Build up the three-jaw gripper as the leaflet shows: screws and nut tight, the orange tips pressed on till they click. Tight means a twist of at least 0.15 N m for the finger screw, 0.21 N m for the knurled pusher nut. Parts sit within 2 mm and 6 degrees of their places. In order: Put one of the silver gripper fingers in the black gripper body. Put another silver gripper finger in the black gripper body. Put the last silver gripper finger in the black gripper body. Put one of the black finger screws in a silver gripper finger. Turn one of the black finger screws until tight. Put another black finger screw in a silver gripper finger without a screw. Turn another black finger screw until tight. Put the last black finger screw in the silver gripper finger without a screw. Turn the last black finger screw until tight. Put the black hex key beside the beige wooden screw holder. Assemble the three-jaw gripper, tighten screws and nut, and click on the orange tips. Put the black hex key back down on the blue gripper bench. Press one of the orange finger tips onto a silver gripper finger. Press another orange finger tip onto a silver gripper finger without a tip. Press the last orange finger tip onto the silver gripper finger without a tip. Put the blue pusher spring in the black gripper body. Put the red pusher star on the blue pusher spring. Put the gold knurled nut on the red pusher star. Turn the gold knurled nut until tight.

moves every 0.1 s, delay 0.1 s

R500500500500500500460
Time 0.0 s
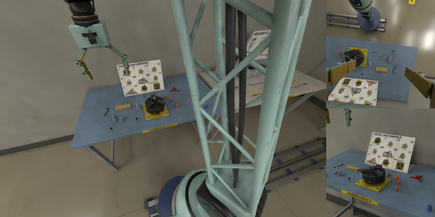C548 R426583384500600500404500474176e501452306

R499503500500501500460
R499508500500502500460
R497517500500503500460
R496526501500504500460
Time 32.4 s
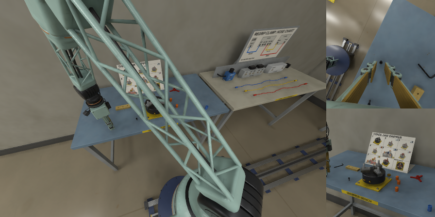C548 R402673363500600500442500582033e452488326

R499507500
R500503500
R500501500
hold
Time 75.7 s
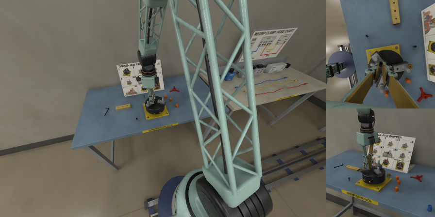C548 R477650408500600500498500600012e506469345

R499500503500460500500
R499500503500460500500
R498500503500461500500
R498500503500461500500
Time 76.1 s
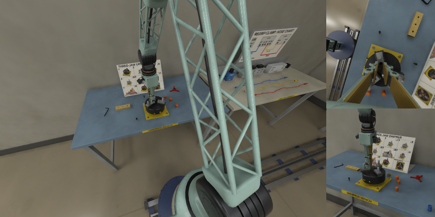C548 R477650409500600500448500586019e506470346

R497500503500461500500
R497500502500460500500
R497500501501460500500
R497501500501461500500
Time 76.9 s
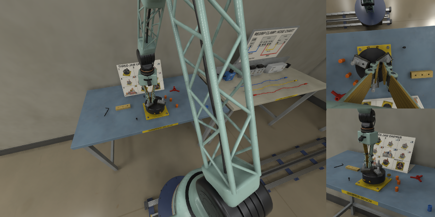C548 R474650410500600500400500492012e505470346

R503500499500533500500
R503500499500539500500
R503500498499540500500
R503500498499539500500
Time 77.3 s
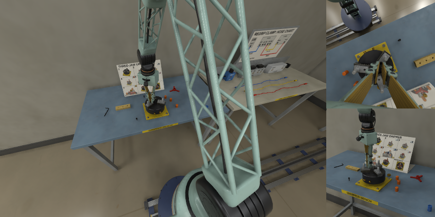C548 R475650410500600501406499534011e505470346

R503500498500539500500
R502500497500539499500
R502500497499539500500
R501500497499539501500
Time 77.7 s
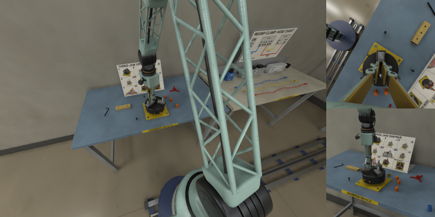C548 R477650409501600501449499586011e506469345

R501500497499539501500
R500500497499536499515
R500500498499521499508
R500500500500502500500
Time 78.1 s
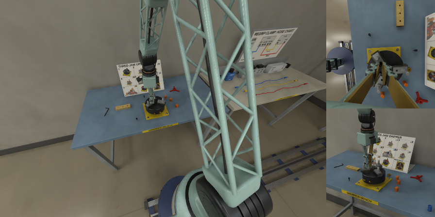C548 R477650407500600501502499600014e506469345

R500501502500481500500
R499500503500466500500
R499500503499461500500
R499500503500461500500
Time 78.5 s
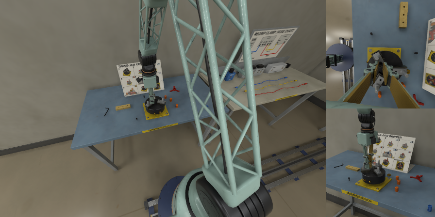C548 R477650408500600501469500595019e506470346

R498500503500461500500
R498500502500461500500
R497500503500460500500
R497500502500460500500
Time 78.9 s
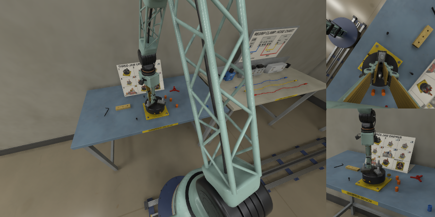C548 R476650409500600500425500566019e506470346

R497500501500461500500
R497500501500461500500
R497500500500464500500
R498500500500478500500
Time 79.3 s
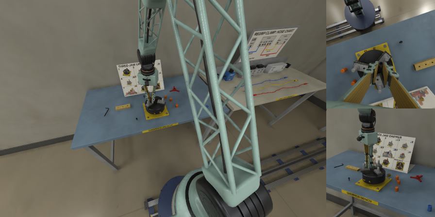C548 R475650410500600500400500503019e505471346

hold
hold
R500500500500500500500
hold
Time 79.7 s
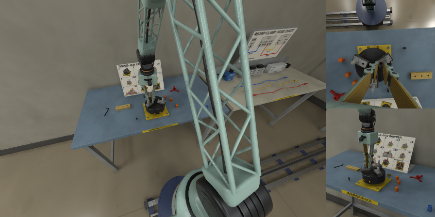C548 R474650410500600500400500491019e505471346

hold
R500500500500502500481
R500500500500506500500
R502500500500519500500
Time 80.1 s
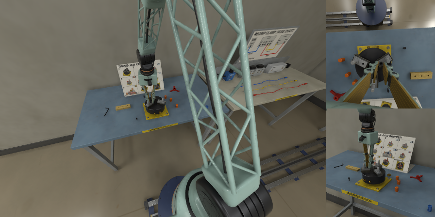C548 R474650410500600500400500492019e505471346

R503500499500533500500
R503500499500538500500
R503500498500539500500
R503500498500539500500
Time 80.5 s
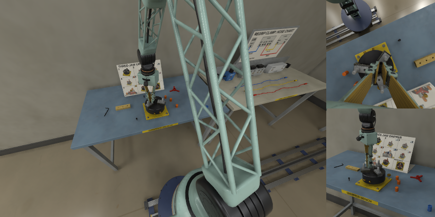C548 R475650410500600500409500541012e506470346

R503500498500539500500
R502500497499539500500
R502500497499539500500
R501500497499539500500
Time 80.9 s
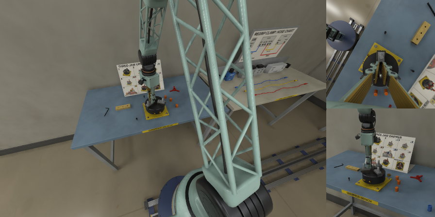C548 R477650409499600501443499582012e506470346

R501500497499539500500
R500500497499537500514
R500500498499521500507
R500500500500502500500
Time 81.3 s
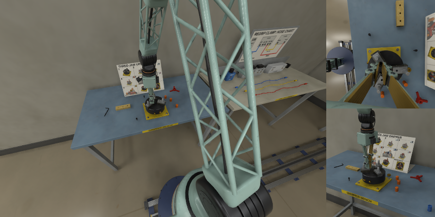C548 R477650408500600501498499600012e506469345

R500500502500482500500
R500500503500467500500
R499500503500461500500
R499500503500460500500
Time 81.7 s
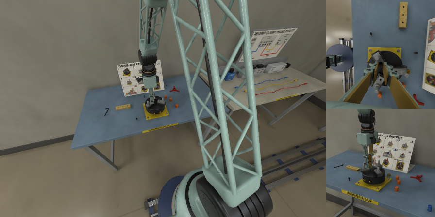C548 R477650408500600501477499597020e506469345

R498500503500460499500
R498501503500461499500
R497500502500461500500
R497500502500461500500
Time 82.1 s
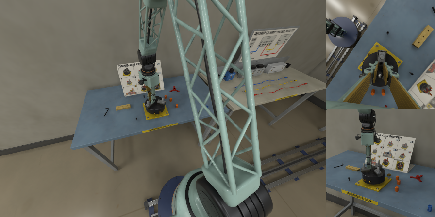C548 R476650409500600500425500566020e506470346

R497500501500461500500
R497500501500461500500
R497500500500464500481
R498500500500479500500
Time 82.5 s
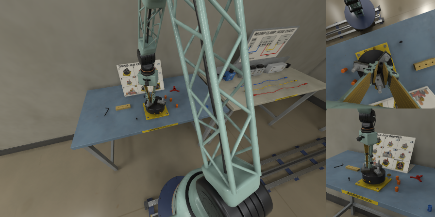C548 R475650410500600500401500511020e505470346

R499500500500495500500
hold
hold
hold
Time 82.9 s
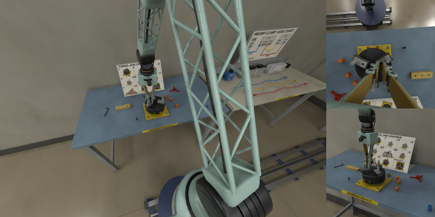C548 R474650410500600500400500493011e505471346

hold
R502500500500518500500
R503500500500535500500
R503500500500534500500
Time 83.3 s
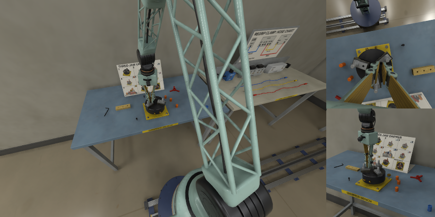C548 R475650410500600500401500512011e505471346

R502500500500518500500
hold
hold
R499500500500493499500
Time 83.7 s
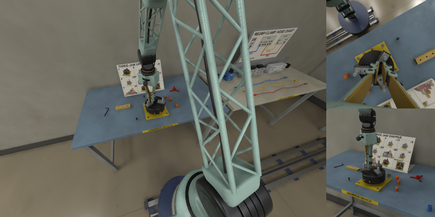C548 R475650410499600500406499535012e506470346

R499500500500487500500
R499500500500484500500
R499500500500484500500
R499500500500484500500
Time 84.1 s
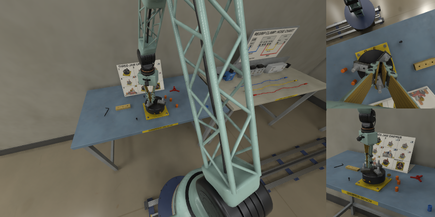C548 R475650410500600500401500516011e505471346

R499501500500485500500
R499503500500491500500
R500505499500497500500
R500508499
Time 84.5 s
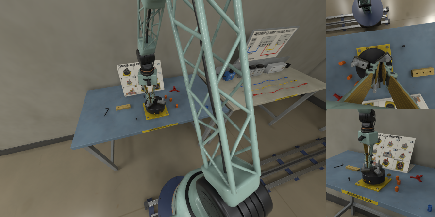C548 R474650410500600500400500499011e505471347

R500510499
hold
hold
R500512499
